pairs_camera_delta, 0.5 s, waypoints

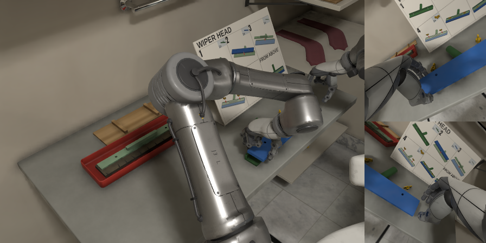R 455 -86 1144, 2 78 63, -71 -43 56, 34, tips 14 26 134, 25 76 136, 7 76 135, -11 43 71. L 232 83 1007, 5 75 66, 72 43 -55, 51, tips 13 -17 134, 26 -84 135, 7 -84 135, -11 -47 60. Base. Camera 752, -2 -78 -63

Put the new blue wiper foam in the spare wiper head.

R: position x=+0 y=+0 z=+0 rotation rx=+0.0 ry=+0.0 rz=-0.1 grip=+1 thumb thumb_x=+0 thumb_y=-1 thumb_z=+0 middle middle_x=+0 middle_y=+0 middle_z=+0 ring ring_x=+0 ring_y=+1 ring_z=+0 | L: position x=-1 y=+2 z=+0 rotation rx=+0.0 ry=+0.3 rz=+0.1 grip=-15 thumb thumb_x=+2 thumb_y=-35 thumb_z=-9 index index_x=-2 index_y=+18 index_z=-4 middle middle_x=-1 middle_y=+18 middle_z=-5 ring ring_x=+0 ring_y=+1 ring_z=+0 | base forward=+0 left=+0 turn_left=+0.0
